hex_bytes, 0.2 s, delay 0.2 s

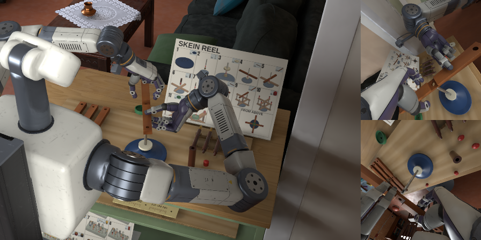R -43 969 1180, -100 6 -6, 6 100 -1, 10, tips 14 30 124, 22 56 126, 6 55 126, -10 43 56, -22 42 51. L -61 959 1279, 0 100 6, -100 0 -8, 50, tips 15 -15 124, 24 -79 125, 7 -79 125, -10 -40 66, -22 -39 59. Base. Camera 1928, 4 64 77, 100 -6 0

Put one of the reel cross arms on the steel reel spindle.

7CF838807814801828FFF80080080080080080080080080080080080080080080082C8038217F28427E47A1800800800800800800800800800800800800800800800800800800
